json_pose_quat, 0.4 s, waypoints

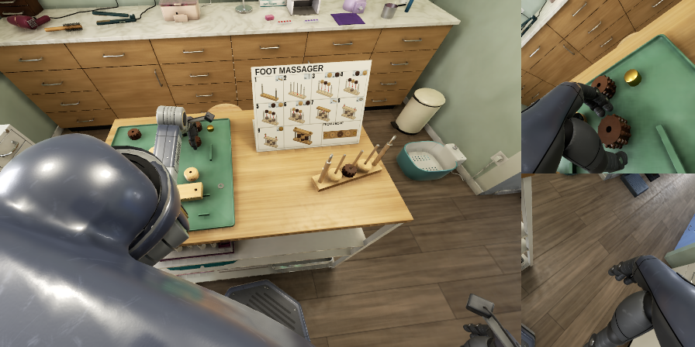R 276 -328 939, -17 12 -98, 80 -56 -21, 96, tips 15 -12 123, 21 106 124, 4 106 125, -13 107 122, -28 104 102. L 428 578 891, 0 0 -100, -69 -72 0, 60, tips 15 -9 124, 23 -85 125, 6 -85 125, -10 -40 66, -21 -39 60. Base. Head 33 56. Camera 92 41 1497, 47 31 -83, 55 -83 0
{"right": {"position": [0.276, -0.328, 0.939], "rotation": [0.093, -0.883, -0.457, 0.048], "gripper": 0.096, "thumb": [0.015, -0.012, 0.123], "index": [0.021, 0.106, 0.124], "middle": [0.004, 0.106, 0.125], "ring": [-0.013, 0.107, 0.122], "little": [-0.028, 0.104, 0.102]}, "left": {"position": [0.428, 0.578, 0.891], "rotation": [0.001, -0.929, 0.371, 0.001], "gripper": 0.060, "thumb": [0.015, -0.009, 0.124], "index": [0.023, -0.085, 0.125], "middle": [0.006, -0.085, 0.125], "ring": [-0.010, -0.040, 0.066], "little": [-0.021, -0.039, 0.060]}, "base": [0.000, 0.000, 0.000], "head": [0.584, 0.970]}

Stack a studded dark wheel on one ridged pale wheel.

{"right": {"rotation": [0.095, -0.881, -0.461, 0.046]}, "left": {"position": [0.428, 0.578, 0.892], "rotation": [0.001, -0.929, 0.371, 0.000], "gripper": 0.040, "thumb": [0.015, -0.021, 0.124], "index": [0.024, -0.072, 0.125], "middle": [0.006, -0.073, 0.125], "ring": [-0.010, -0.040, 0.065]}, "head": [0.569, 0.969]}
